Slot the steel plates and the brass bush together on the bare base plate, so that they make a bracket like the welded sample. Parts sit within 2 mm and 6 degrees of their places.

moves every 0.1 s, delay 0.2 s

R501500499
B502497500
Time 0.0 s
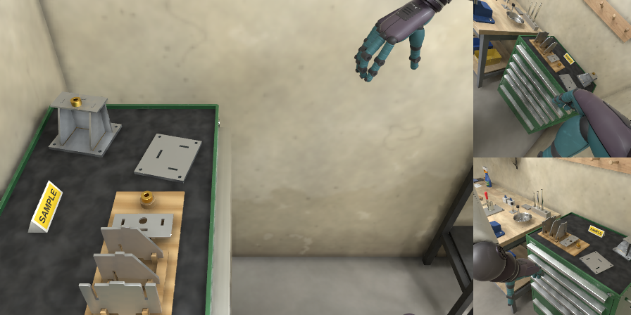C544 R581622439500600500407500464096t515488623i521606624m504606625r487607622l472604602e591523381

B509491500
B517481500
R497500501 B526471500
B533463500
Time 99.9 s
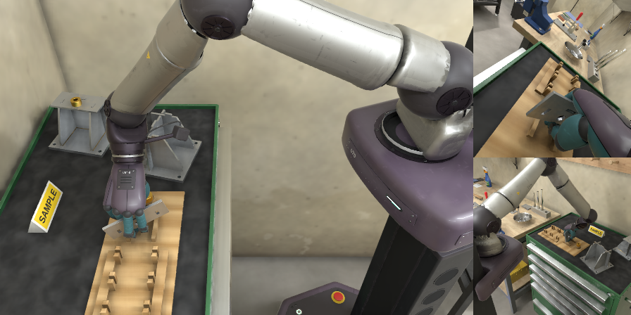C544 R453675378500600500501500400000t514549618i522551621m501557622r491540555l479541551e496556374

Rt505523487i499490496m498485492
R501498500
Ri497491496
Rm499483491
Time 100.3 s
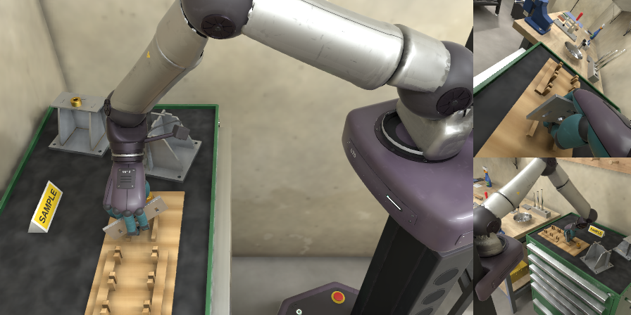C544 R453674378500600500501500400000t515550619i523547621m505554622r490542555l478542551e497556374

Rt505522487
R501499500500501500500i498492496
R501499501500503500500t505523486
R501499502500506500500i498491496m498483490
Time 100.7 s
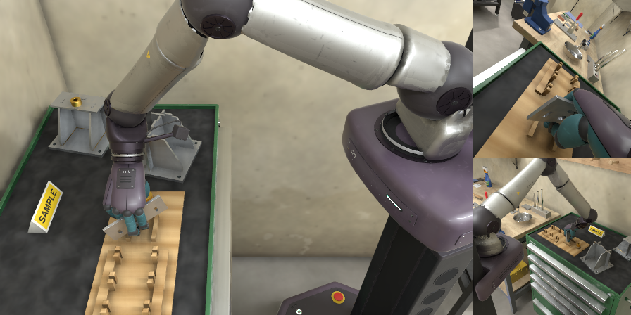C544 R453674378500600500501500400000t515550619i522547621m507553623r490542555l478542551e497556374

R501499503500509501500
R501499504500512501500
R502498504500514501500t505523486
R502499505500515500500m499483490
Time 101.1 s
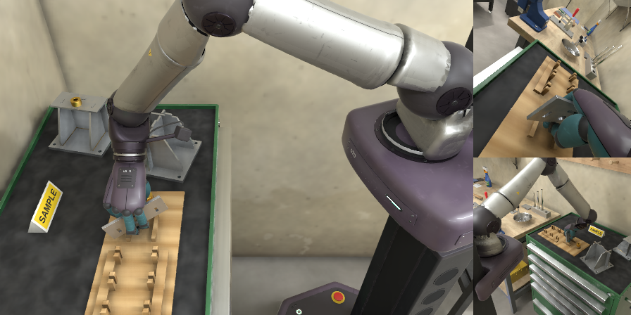C544 R453674378500600500495500400000t515550619i523546621m506553623r490542555l478542551e497555374

R502498505500515500500
R502499505500515500500
R502499504500515500500
R503499504500515500500
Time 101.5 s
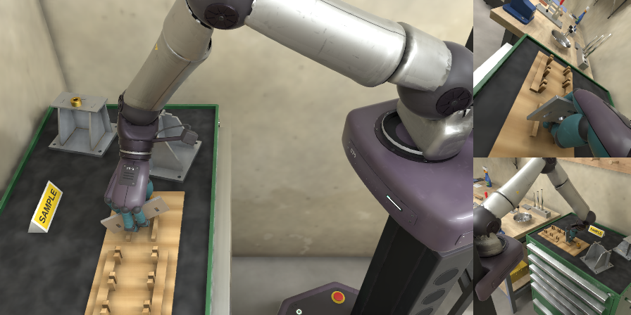C544 R453674380500600500477500403000t515550619i523546622m506553623r490542555l478542551e498552375

R503499504500514500500
R502498503500512501500m498482489
R502498503500510501500
hold
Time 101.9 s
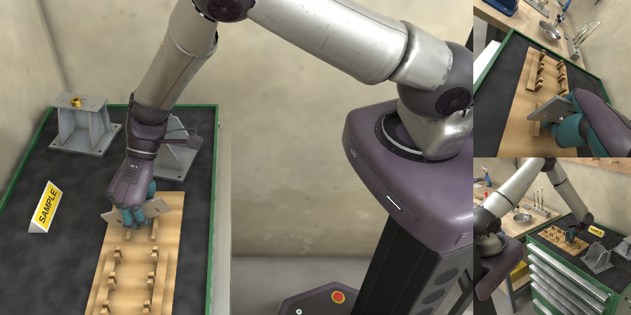C544 R454674381500600500462501407000t515550619i523546622m506553623r490542555l478542551e499550375

R502499501500504500500t505524486
hold
hold
hold
